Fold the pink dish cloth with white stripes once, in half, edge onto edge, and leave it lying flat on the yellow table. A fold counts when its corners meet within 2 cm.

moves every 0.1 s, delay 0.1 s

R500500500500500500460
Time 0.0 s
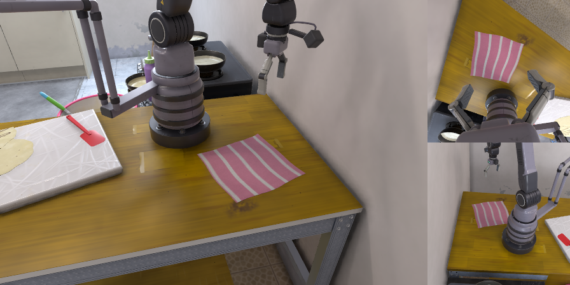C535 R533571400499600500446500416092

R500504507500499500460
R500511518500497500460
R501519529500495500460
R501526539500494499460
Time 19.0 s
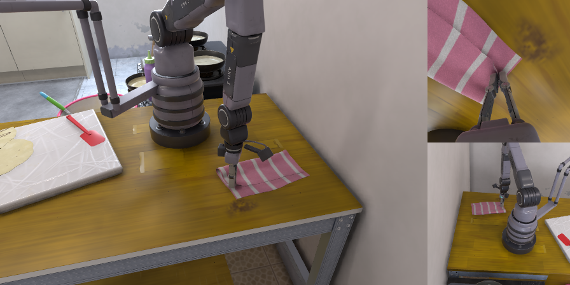C535 R512635394500600500473500404002

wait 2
R501492500
R503484500
R505479500
R506479499
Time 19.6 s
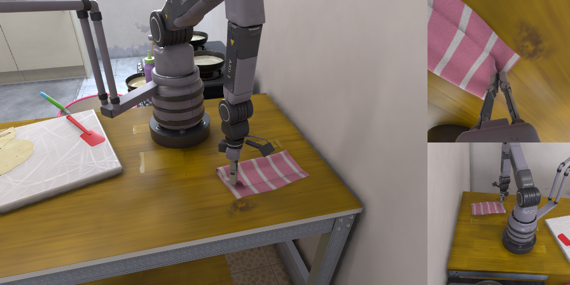C535 R513631394500600500473500404002

R507479497
R508481495
R507490491
R504501488
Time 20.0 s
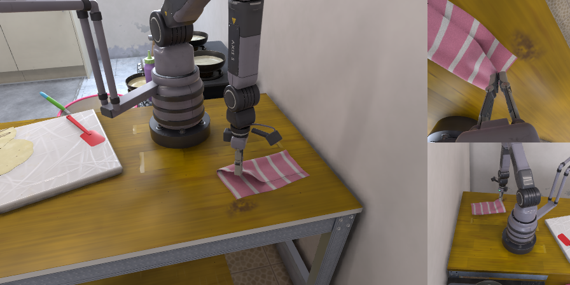C535 R516622392500600500473500404002

R500512488
R498518490
R497520493
R497518495
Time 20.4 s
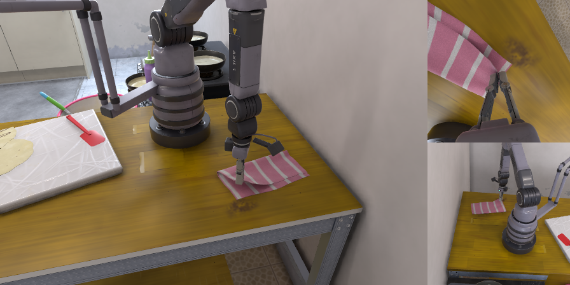C535 R516629387500600500473500404002

R498511497
hold
hold
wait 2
R500500500500500500531
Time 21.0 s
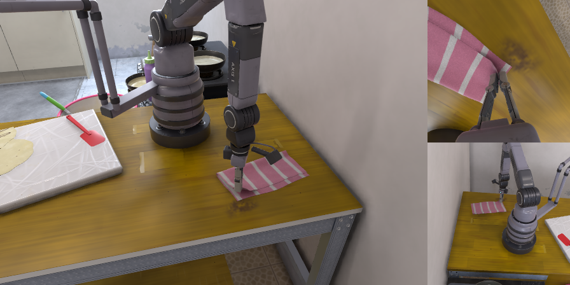C535 R516632386500600500473500404002

hold
hold
hold
hold
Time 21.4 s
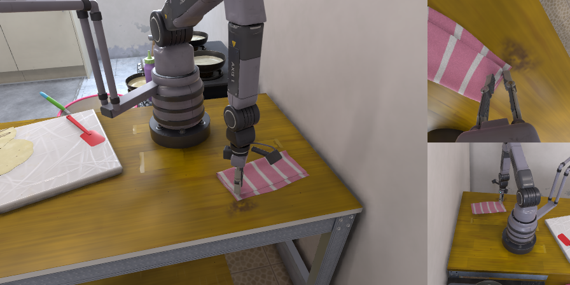C535 R516632386500600500473500404021

hold
hold
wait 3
R497503496
R493506491
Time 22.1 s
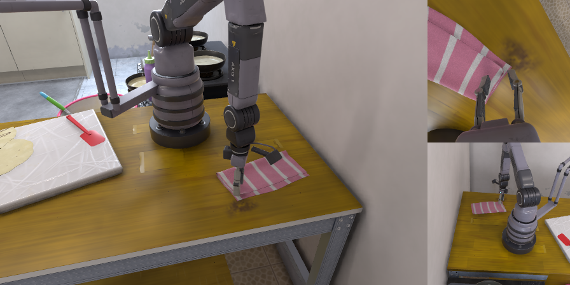C535 R516632386500600500473500404034

R493507488
R496505486
R498503484
R499502485
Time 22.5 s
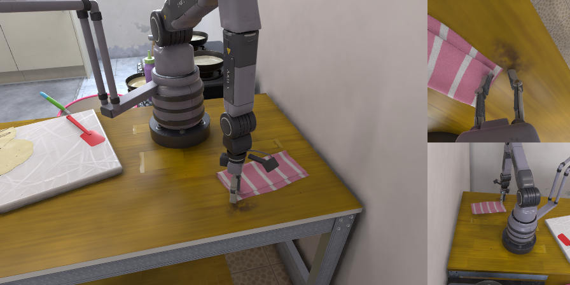C535 R513634382500600500473500404034

R499501491
hold
R500500500
hold
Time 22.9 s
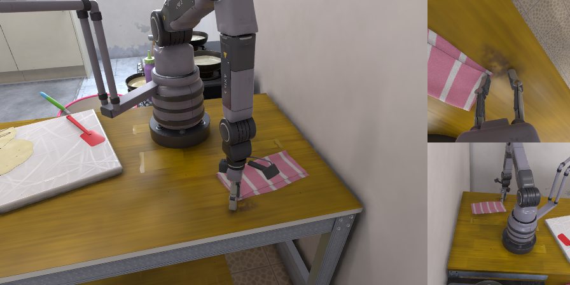C535 R513635378500600500473500404034

R500498500
R500488500
R500475500
R500463501
R500456501
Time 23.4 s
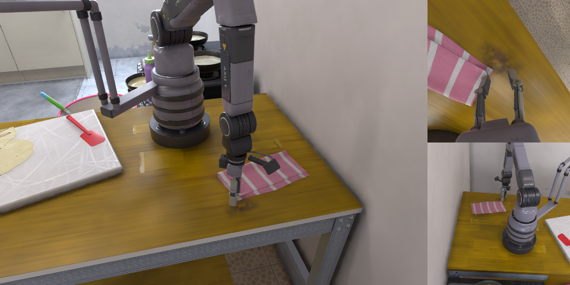C535 R513628378500600500473500404034

R500452501
R500453500
R500459500
R500468500
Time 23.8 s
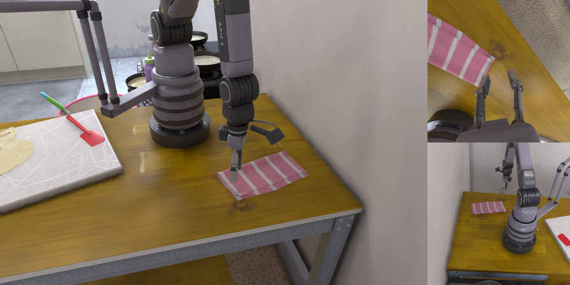C535 R513608378500600500473500404034

R500482500
hold
hold
hold
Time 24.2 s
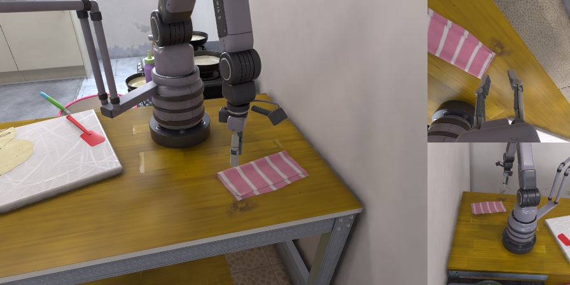C535 R513601378500600500473500404034

hold
R500500500
hold
hold
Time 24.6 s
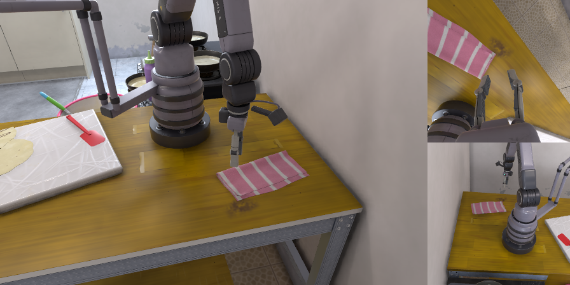C535 R513602378500600500473500404034

hold
hold
hold
hold
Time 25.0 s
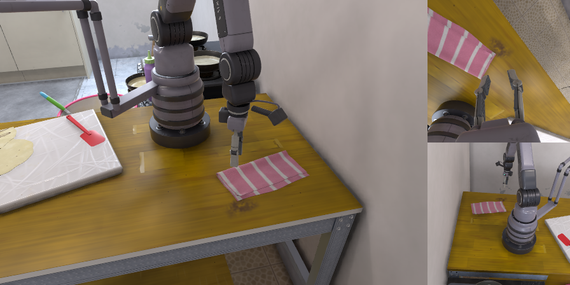C535 R513602378500600500473500404034

done
